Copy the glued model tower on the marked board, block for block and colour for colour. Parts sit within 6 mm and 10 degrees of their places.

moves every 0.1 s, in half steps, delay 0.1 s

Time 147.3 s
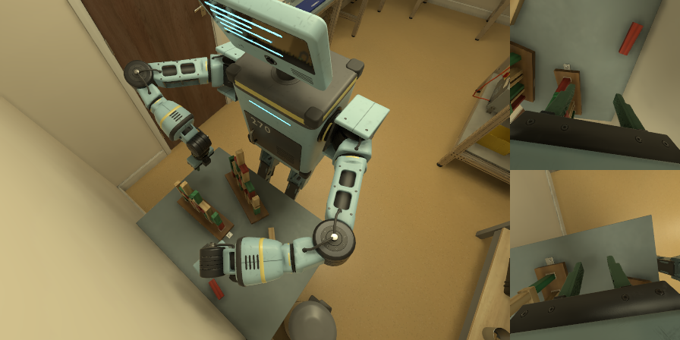C559 R428726389480597516565501576044e390636428 L453713287482596522425501434071e539646284

L516614433472508478500
L508600445476506482500
L501580457482504487500
L497558469488504493500
L494540480493502497500
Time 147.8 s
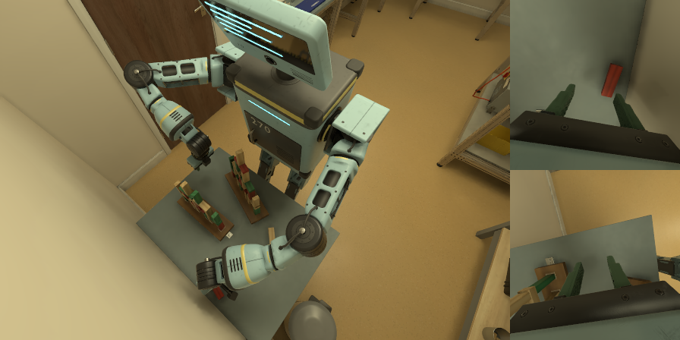C559 R428726389480597516565501576044e390636428 L455739271499600503422501438071e526657291

L495520489
L498508497497500499500
hold
hold
L497516499
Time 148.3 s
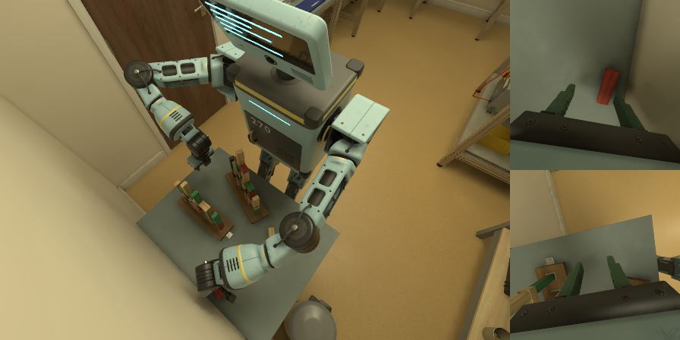C559 R428726389480597516565501576044e390636428 L454743269499600500421500438071e522661294

L493532497
L494536499
L496526498
L499516498
L500510500
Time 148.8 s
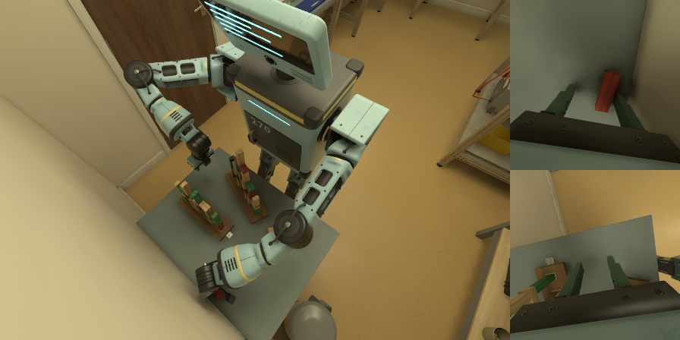C559 R428726389480597516565501576044e390636428 L453749269499600500421500438071e519666298

hold
hold
L500500500500500500460
L500500500500500500460
L500500500500500500460
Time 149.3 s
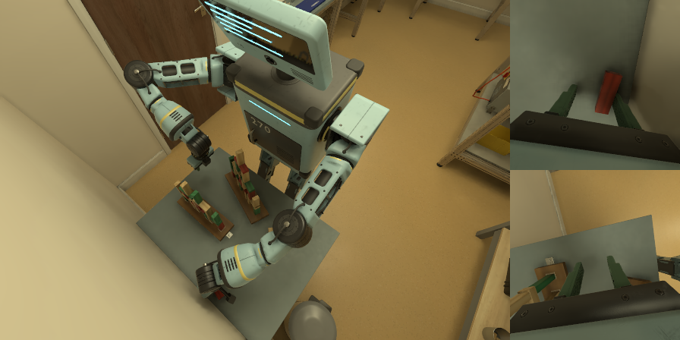C559 R428726389480597516565501576044e390636428 L453750269499600500421500438057e518666298

L500500500500500500465
hold
hold
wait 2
L500470500
L499440503500504500500
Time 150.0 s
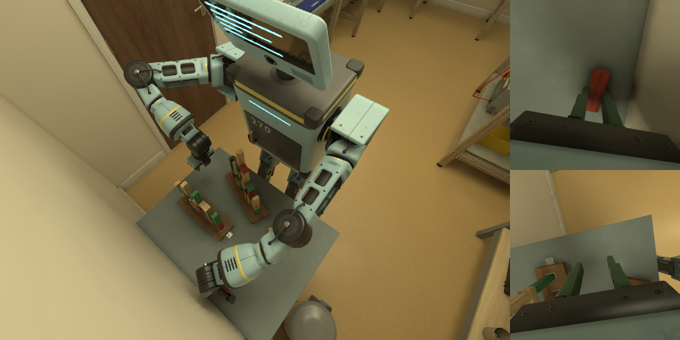C559 R428726389480597516565501576044e390636428 L453750269499600500421500438024e518666298

L504422517500518500500
L508420538502536499500
L501404549502558499500
L491394556502572499500
L482392564500580500500
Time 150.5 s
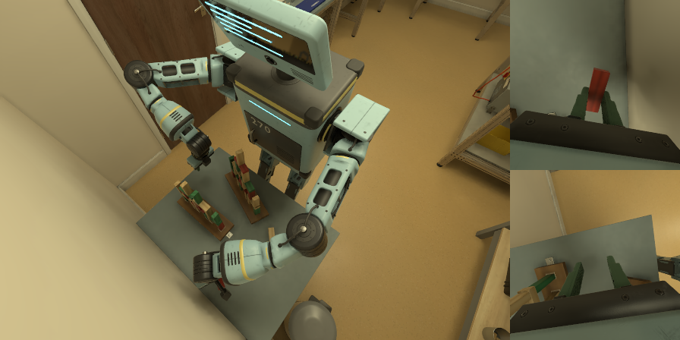C559 R428726389480597516565501576044e390636428 L454730275499600500408499461024e526652290

L478396569502584499500e494438502
L474402574502586499500e485442510
L471406578500588500500
L470410583500590500500
L471416588502592499500
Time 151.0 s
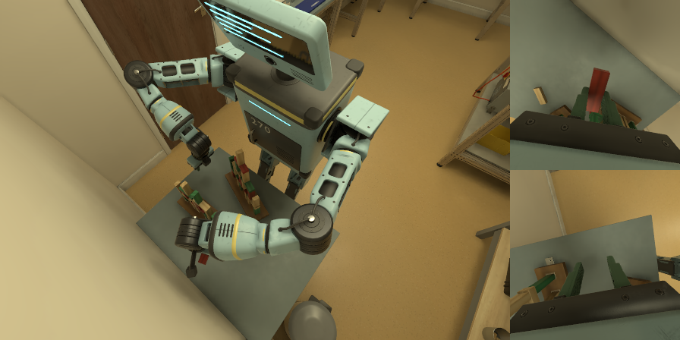C559 R428726389480597516565501576044e390636428 L448702294499600500408499538024e525636291

L469422589502594499500
L469426589500594500500
L472434589500596500500
L472440587500596500500
L473450584500596500500
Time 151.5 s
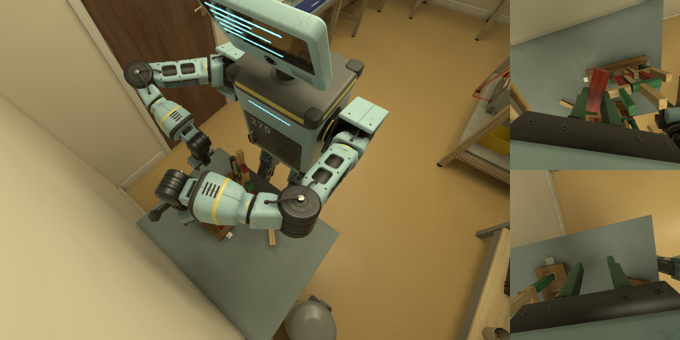C559 R428726389480597516565501576044e390636428 L440681318500600501471499596024e515627299

L474460578500592500500
L481476562500580500500
L488490544500566500500
L493502526500548500500
L496508517500532500500
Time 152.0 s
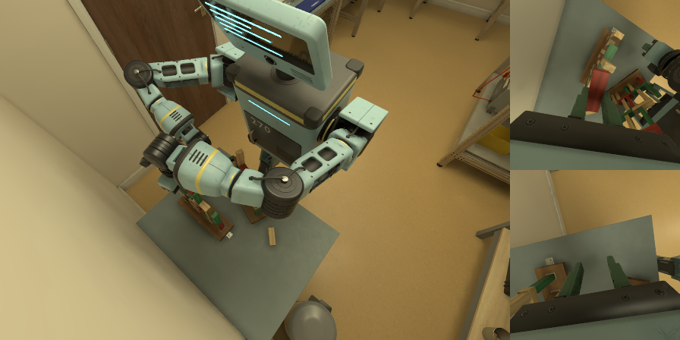C559 R428726390480597516565501576044e390636428 L435672337500600501548499588024e506624308

L497506507
L499502503500504500500
L500500500
hold
L500504500
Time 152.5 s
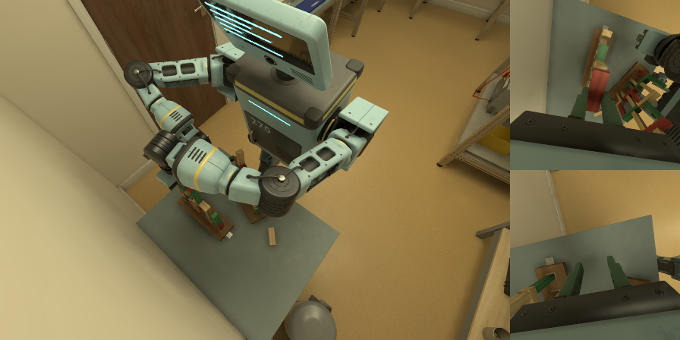C559 R428726389480597516565501576044e390636428 L434673339500600501560499580024e505625309

L499520503500506500500
L499534503500510500500
L498534501500508500500
L498526501
L500516500
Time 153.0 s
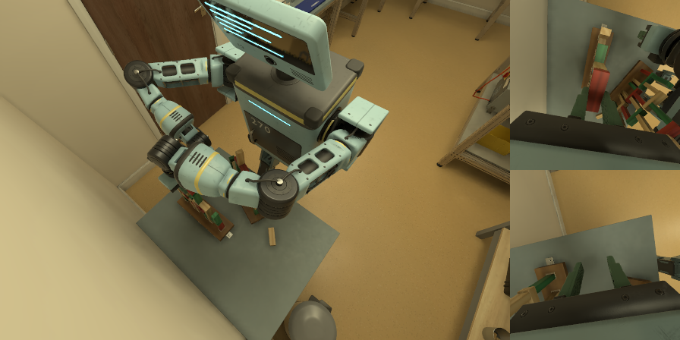C559 R428726389480597516565500576044e390636428 L434679339500600501564499577024e505628309

L500512500
L500508500
L500506500500500500520
L500502500
hold
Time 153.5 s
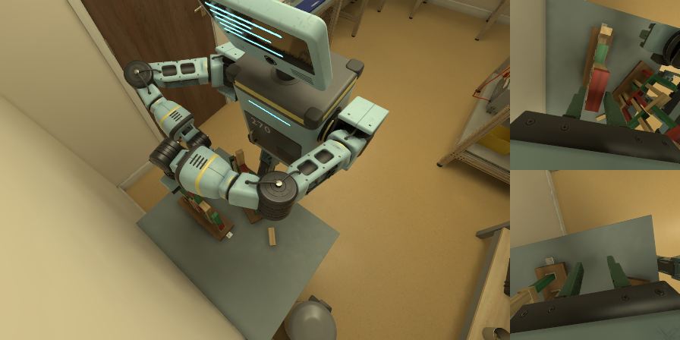C559 R428726389480597516565501576044e390636428 L434682339500600501564499577041e505630309

hold
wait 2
L500466500
L504438500503502501500
L525440491508512509500
L553466478515522516500
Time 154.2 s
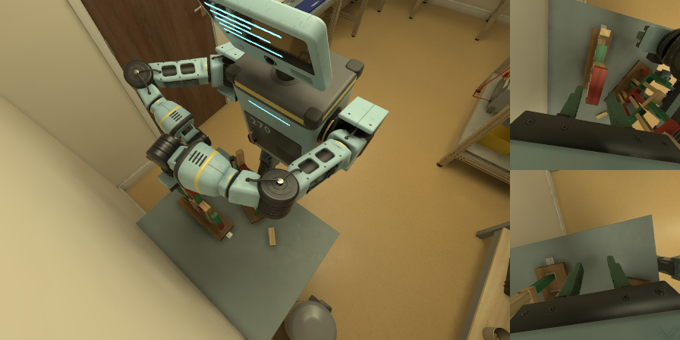C559 R428726389480597516565501576044e390636428 L434675339500600501565499576044e505627309

L577504465519528519500
L593536459522530516500
L597556459523530514500
L597562462521528515500
L596568465520526513500e623566452
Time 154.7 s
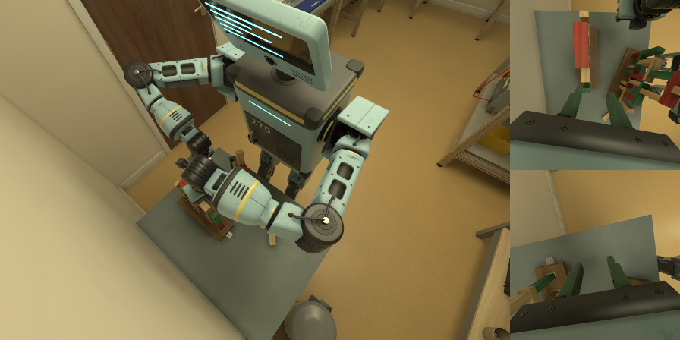C559 R428726389480597516565500576044e390636428 L455678331487597520582499558044e531635287

L595570463521526510500e619562467
L592574465522524508500e613560480
L590578466520524506500
L585580467519522507500
L582584469520522506500
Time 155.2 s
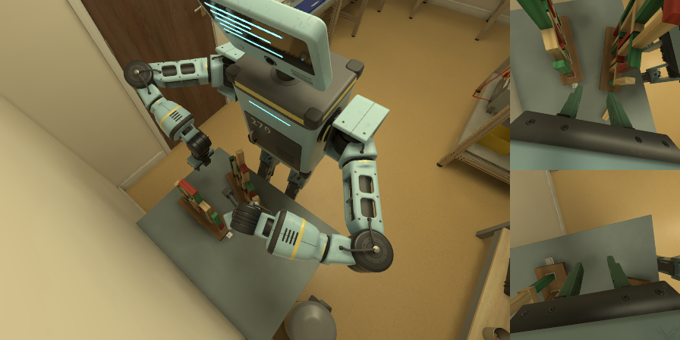C559 R428726389480597516565501576044e390636428 L480697321484589542593499537044e563653279

L577590472519522504500
L573594472519522504500
L565600475519522504500
L557602478517520504500
L545594485513518501500
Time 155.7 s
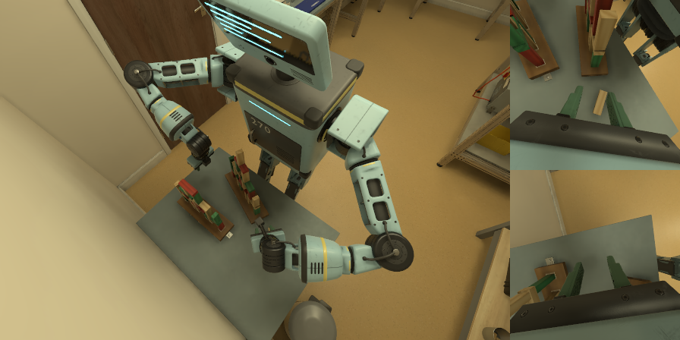C559 R428726389480597516565501576044e390636428 L500721313490579561598500518044e581665283

L530578491510514501500e491528508
L514556496507508500500
L505536497
L502520499
L500506500
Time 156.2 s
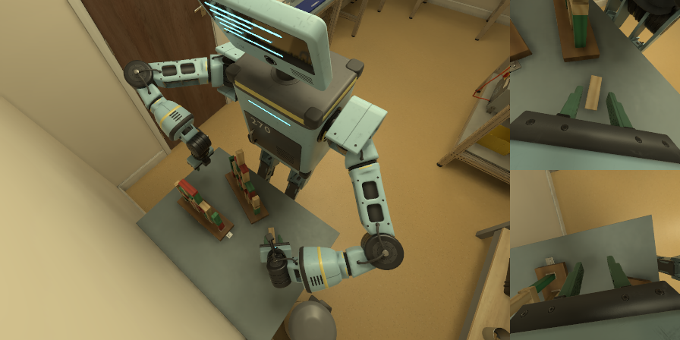C559 R428726389480597516565501576044e390636428 L506740311495573568600500508044e580673285

L500500500500500500500
hold
hold
L500516500
L500532500
L501534502500502500500
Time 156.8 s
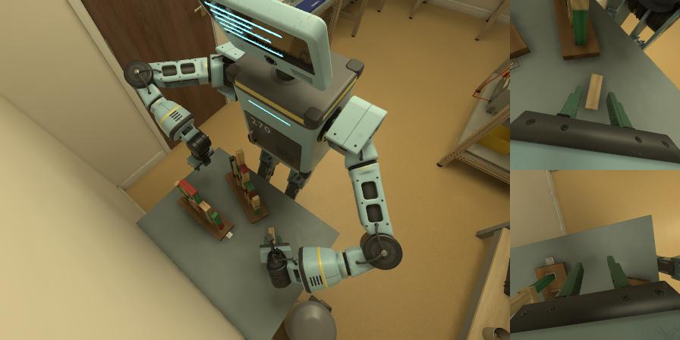C559 R428726389480597516565501576044e390636428 L506742310495573568600500508044e580674285

L500524500
L500516500
L500510500
hold
hold
